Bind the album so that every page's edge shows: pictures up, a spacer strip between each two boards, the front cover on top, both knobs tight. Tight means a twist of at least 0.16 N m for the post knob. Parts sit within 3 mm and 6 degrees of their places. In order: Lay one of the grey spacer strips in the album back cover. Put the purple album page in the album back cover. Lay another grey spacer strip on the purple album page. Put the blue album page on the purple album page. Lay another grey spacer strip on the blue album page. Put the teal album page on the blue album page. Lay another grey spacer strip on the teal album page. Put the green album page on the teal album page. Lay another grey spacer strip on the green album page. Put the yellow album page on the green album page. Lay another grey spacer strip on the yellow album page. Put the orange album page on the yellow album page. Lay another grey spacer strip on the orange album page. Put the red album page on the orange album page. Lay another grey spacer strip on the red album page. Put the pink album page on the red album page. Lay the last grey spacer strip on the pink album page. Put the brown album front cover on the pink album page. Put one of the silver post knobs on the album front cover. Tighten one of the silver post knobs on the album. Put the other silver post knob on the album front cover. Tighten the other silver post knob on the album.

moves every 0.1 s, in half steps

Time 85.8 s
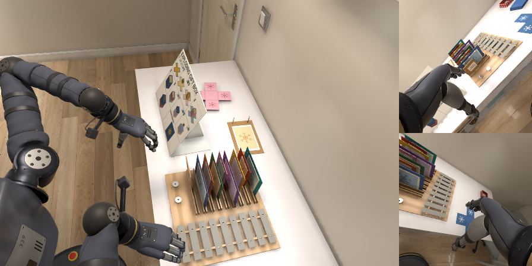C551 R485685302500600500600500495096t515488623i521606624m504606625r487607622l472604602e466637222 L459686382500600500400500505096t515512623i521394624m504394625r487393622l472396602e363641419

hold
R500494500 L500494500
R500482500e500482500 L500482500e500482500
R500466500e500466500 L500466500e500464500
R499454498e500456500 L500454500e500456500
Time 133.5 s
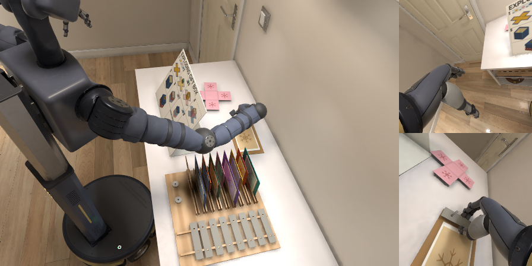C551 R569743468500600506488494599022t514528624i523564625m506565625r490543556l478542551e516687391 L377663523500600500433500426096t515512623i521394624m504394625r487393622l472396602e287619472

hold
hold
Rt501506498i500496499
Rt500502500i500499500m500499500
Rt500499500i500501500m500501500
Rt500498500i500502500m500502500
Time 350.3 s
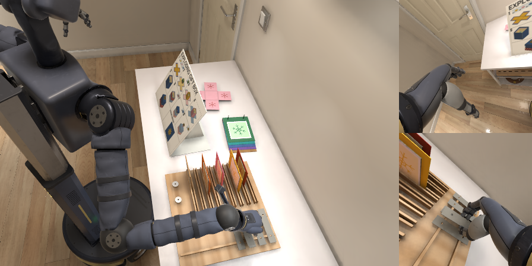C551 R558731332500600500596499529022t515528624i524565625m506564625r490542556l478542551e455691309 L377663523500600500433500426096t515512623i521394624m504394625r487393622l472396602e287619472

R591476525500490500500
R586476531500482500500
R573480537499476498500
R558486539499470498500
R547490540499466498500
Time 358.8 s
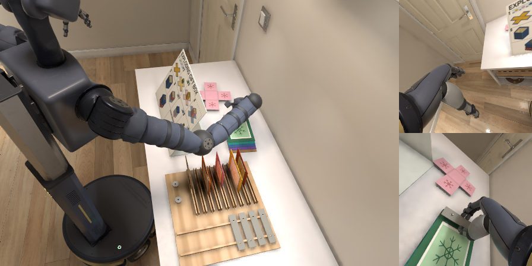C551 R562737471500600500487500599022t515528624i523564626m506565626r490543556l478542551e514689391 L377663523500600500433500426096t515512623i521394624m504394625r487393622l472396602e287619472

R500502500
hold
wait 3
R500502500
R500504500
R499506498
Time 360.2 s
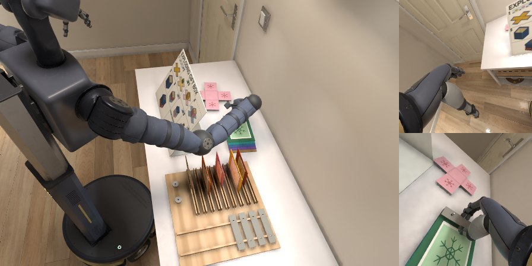C551 R562739471500600500487500599022t515528624i523564626m506565626r490543556l478542551e514689391 L377663523500600500433500426096t515512623i521394624m504394625r487393622l472396602e287619472

Rt499500500i500499500m500499500
Rt500499500i500502500m500502500
Rt500498500i500503500m500503500
Rt500497500i500504500m500504500
Rt500496500i500504500m500504500
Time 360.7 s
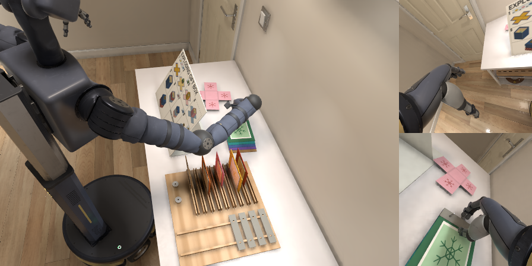C551 R562739471500600500487500599029t514524624i523568626m506568626r490543556l478542551e514689391 L377663523500600500433500426096t515512623i521394624m504394625r487393622l472396602e287619472

Rt501498500i500503500m500504500r500498504l500500502
Rr500499504l501498505
Ri501501500r500497504l500499503
Rr500499505l501498505
Rr500499505
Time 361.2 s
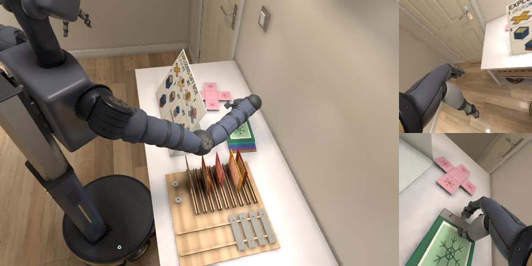C551 R562739471500600500487500599033t515523624i524571626m506571626r490540562l479540556e514689391 L377663523500600500433500426096t515512623i521394624m504394625r487393622l472396602e287619472

Rm500499500r500501503l500499504
R500496500r500500502l500500502
R500492500
R500480500r500500501
R500468500
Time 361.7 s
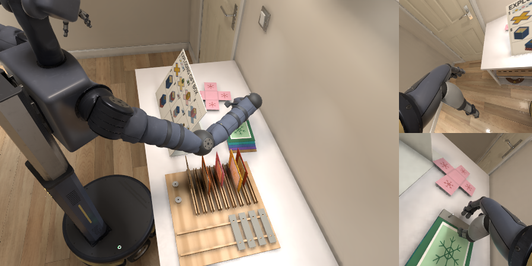C551 R562736471500600500487500599033t515523624i524571626m506570626r490540565l479539559e514689391 L377663523500600500433500426096t515512623i521394624m504394625r487393622l472396602e287619472

R502458499500502500500
R502458499
R502464499
R500476500
R500488500
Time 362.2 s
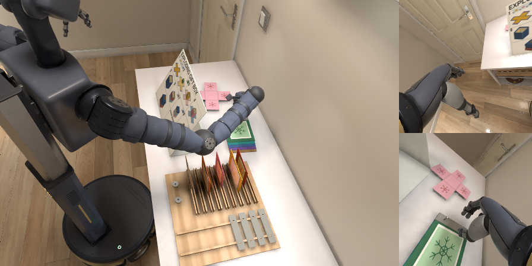C551 R563727471500600500488500599033t515523624i524571626m506570626r490540566l479539559e516687389 L377663523500600500433500426096t515512623i521394624m504394625r487393622l472396602e287619472

R500494500
hold
R500500500
hold
R501498498t500505500i500494500m500494500
R502496491501502502500
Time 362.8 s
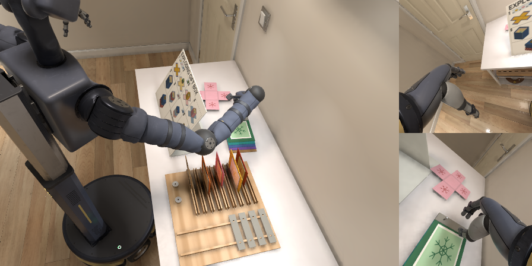C551 R563726471500600500488500599028t515525624i524568626m506567626r490540566l479539559e516686389 L377663523500600500433500426096t515512623i521394624m504394625r487393622l472396602e287619472

R505492482504504505500i500494500m500494500
R510488470507508510500t500504500i500495500m500495500
R516482456510510514500t500504500
R519476444513514517500t500504500e506498450
R524470434514516519500i500498499m500498499
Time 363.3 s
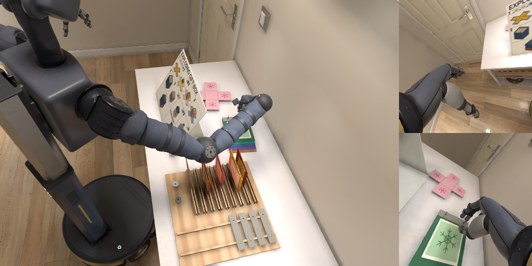C551 R566722460489599510498490599015t515531624i524562626m506561626r490540566l479539559e517687381 L377663523500600500433500426096t515512623i521394624m504394625r487393622l472396602e287619472

R526466427517518522500t500506498i499496498m500497498r500500498l500500498
R527468423518518524500t500501500i499500500m500501500r500500501l500499500
R525468422517518522500i500501501r500500501l500500501
R523468422517518522500m500502501
R522468425516518525500
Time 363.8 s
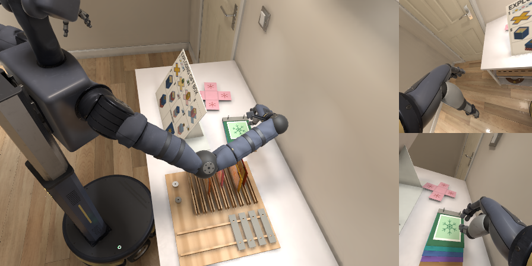C551 R572713440472592529518476595014t515533624i524561626m506562625r490540566l479539560e517686366 L377663523500600500433500426096t515512623i521394624m504394625r487393622l472396602e287619472

R518472426516518525500
R512476428517518522500
R505480432517518522500
R499484434518518524500
R497486434518518524500
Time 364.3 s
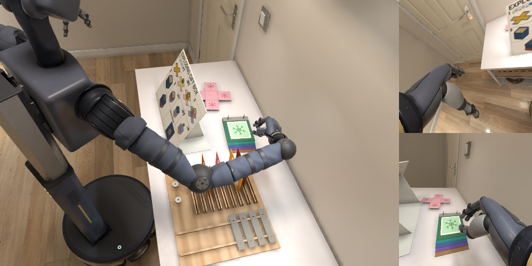C551 R573706422461578548540467586014t515532624i524561626m506562625r490540566l479539560e513688353 L377663523500600500433500426096t515512623i521394624m504394625r487393622l472396602e287619472

R497488432517518522500
R495486433515516523500
R495486433516516525500
R495488433518518524500
R494490431517518522500e469510457
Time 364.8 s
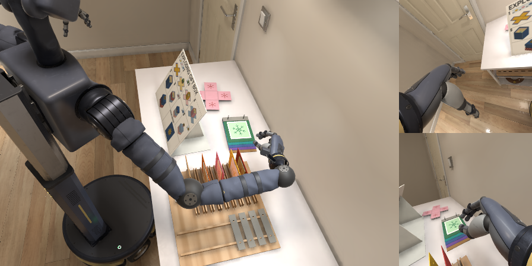C551 R572702405456560566561466572014t515532624i524561626m506562625r490540566l479539560e505691342 L377663523500600500433500426096t515512623i521394624m504394625r487393622l472396602e287619472

R494492431517518522500
R493490433518518524500
R491490434518518524500
R493490435517516522500
R493492435517516522500
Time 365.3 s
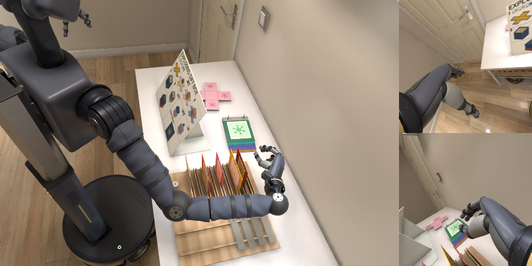C551 R571698387458539582578470555014t515532624i524561626m506562625r490540566l479539560e496694333 L377663523500600500433500426096t515512623i521394624m504394625r487393622l472396602e287619472

R489496436518518524500
R485506436518518524500
R479516435517518522500
R473528437517518522500
R467538437517516522500e442522482
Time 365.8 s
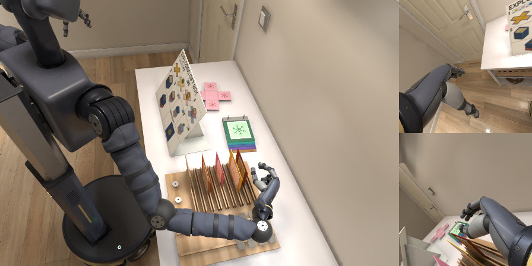C551 R565701370467517593591481536014t515532624i524561626m506562625r490540566l479539560e483700328 L377663523500600500433500426096t515512623i521394624m504394625r487393622l472396602e287619472

R463546438517516522500
R463548440517516522500
R468552455514514519500
R475558478508510514500
R484560501504506507500
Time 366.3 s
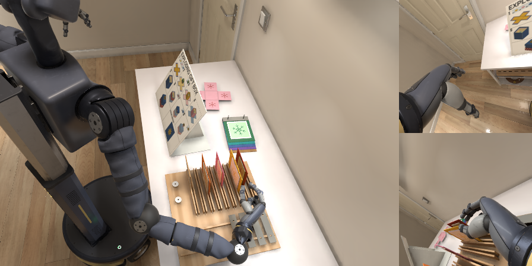C551 R558715359478501598597493522014t515532624i524561626m506562625r490540566l479539560e470706327 L377663523500600500433500426096t515512623i521394624m504394625r487393622l472396602e287619472

R491556513503502503500
R494544516
R497528511
R498516507
hold
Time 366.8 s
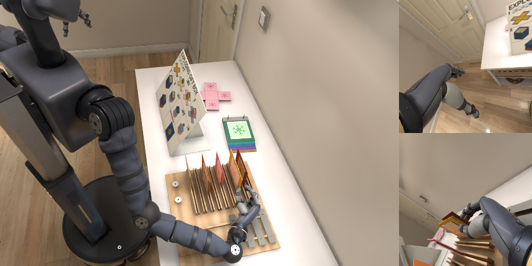C551 R556723362478500598597493522014t515532624i524561626m506562625r490540566l479539560e470709331 L377663523500600500433500426096t515512623i521394624m504394625r487393622l472396602e287619472

hold
hold
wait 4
R499500504
R497500511
R494500523
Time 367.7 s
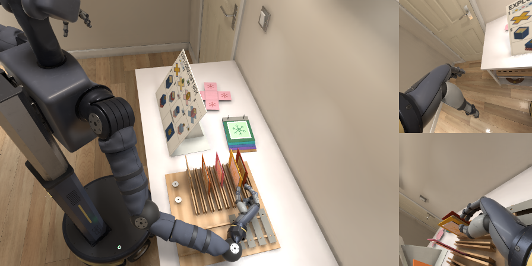C551 R556723364478500598597493522014t515532624i524561626m506562625r490540566l479539560e470709331 L377663523500600500433500426096t515512623i521394624m504394625r487393622l472396602e287619472

R492500529
R493500531
R494500529
R495500525
R495500518
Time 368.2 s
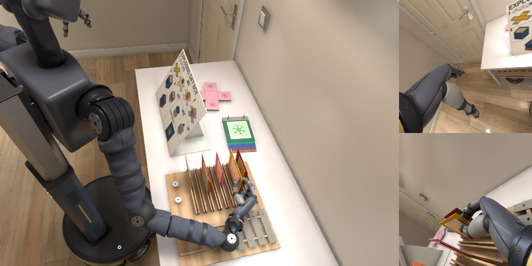C551 R554724371478500598597493522014t515532624i524561626m506562625r490540566l479539560e466712334 L377663523500600500433500426096t515512623i521394624m504394625r487393622l472396602e287619472

hold
hold
hold
Rt500505500i500494500m500495500
hold
Rt500505500i500494500m500494500
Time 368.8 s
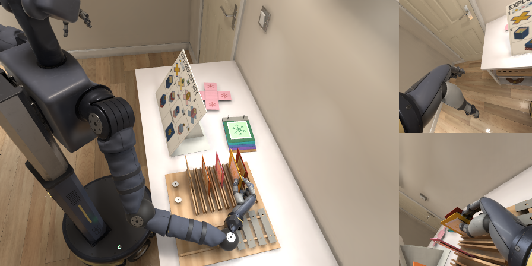C551 R554724372478500598597493522005t515536624i524556626m506557626r490540566l479539560e465712334 L377663523500600500433500426096t515512623i521394624m504394625r487393622l472396602e287619472

Rt500504500i500494500m500494500
Rt500504500m500494500
Rt500504499i499496499m500498499
Rt501513495i498493496m499495496r500500498l500500498
Rt502522491i497489495m499491494r500500497l501500497
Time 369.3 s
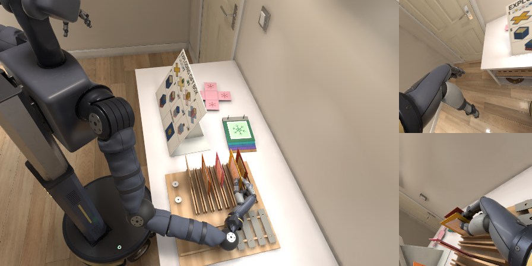C551 R554723372478500598597493522000t515539624i524553626m506553625r490540565l479539559e465712334 L377663523500600500433500426096t515512623i521394624m504394625r487393622l472396602e287619472

Rt503523489i497488494m499490494
Rt503523490i497487495m499489495r500500497l501501497
Rr500500497
Rl500500498
Rr500500497l500500498
hold
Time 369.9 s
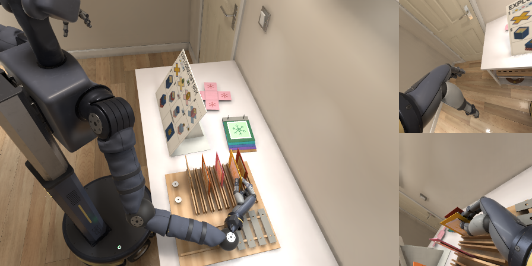C551 R554723372478500598597493522000t515539624i524552626m505553625r490540560l479540555e465712334 L377663523500600500433500426096t515512623i521394624m504394625r487393622l472396602e287619472

Rr500501497l500500498
R500498500
R500492500i496487494r499501498l500501498
R500484500e495494489
R498474501
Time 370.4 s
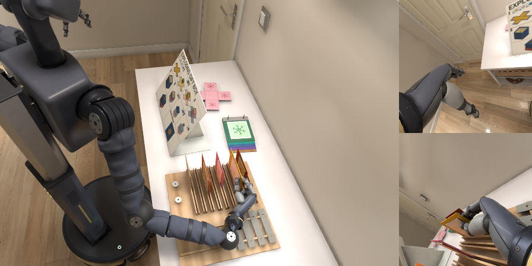C551 R554721372478500598597493522000t515539624i523552626m505553625r490541557l479541552e465712333 L377663523500600500433500426096t515512623i521394624m504394625r487393622l472396602e287619472

R498468501r500501499l500501499
R499468498
R500464500
R498456501
R498442499
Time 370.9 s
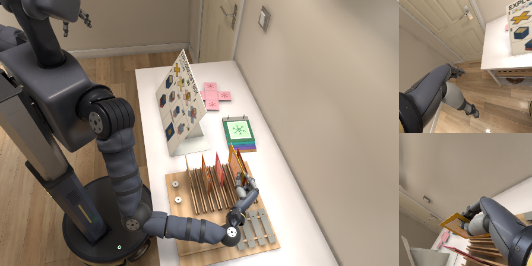C551 R554711372478500598597493522000t515539624i523552626m505553625r490542556l478542551e463710330 L377663523500600500433500426096t515512623i521394624m504394625r487393622l472396602e287619472

R499430498
R500424500
R502424501e499478475
R502434501
R501448498
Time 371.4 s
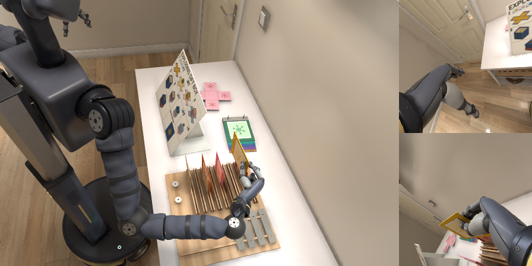C551 R554692372478500598597493522000t515539624i523552626m505553625r490542556l478542551e462706324 L377663523500600500433500426096t515512623i521394624m504394625r487393622l472396602e287619472

R499464498
R500474500
R500486500
hold
Rt502523490m501490495r500501499
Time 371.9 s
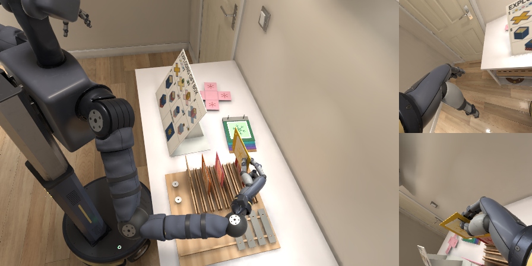C551 R554688372478500598597493522000t515539624i523552626m505553625r490542556l478542551e463704322 L377663523500600500433500426096t515512623i521394624m504394625r487393622l472396602e287619472

hold
hold
R504498505501502502500
R510496512500502506500
R519492522497502511500
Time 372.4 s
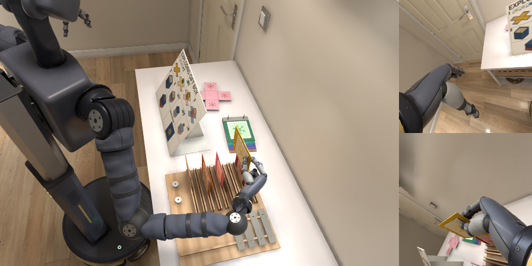C551 R556687373479500598598496521000t515539624i523552626m507553625r490543555l478542551e463704322 L377663523500600500433500426096t515512623i521394624m504394625r487393622l472396602e287619472

R530490531496502514500
R538492543496504520500
R541496555493506525500e536468481
R543506560491506528500
R541518561491506528500
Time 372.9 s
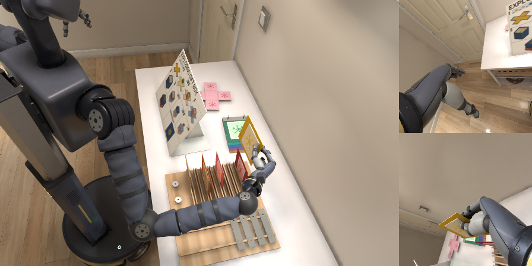C551 R566687387482501598597518517000t515539624i523552625m507553625r490543555l478542551e472697319 L377663523500600500433500426096t515512623i521394624m504394625r487393622l472396602e287619472

R538532558491506528500
R534542557491506528500
R532548557492506529500e548464498
R532548559492504529500
R532548557490504528500
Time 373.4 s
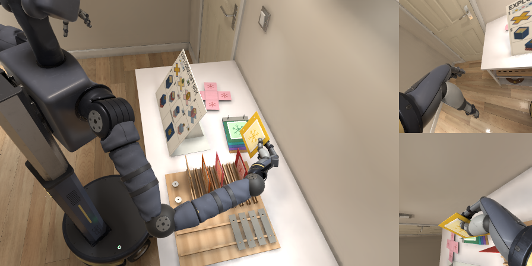C551 R575699402485504599589544512000t515539624i523552625m507553625r490543555l478542551e485689319 L377663523500600500433500426096t515512623i521394624m504394625r487393622l472396602e287619472

R530548554490506528500
R528546552490506528500
R524542551491504528500
R517534543491504526500
R506528536490504524500
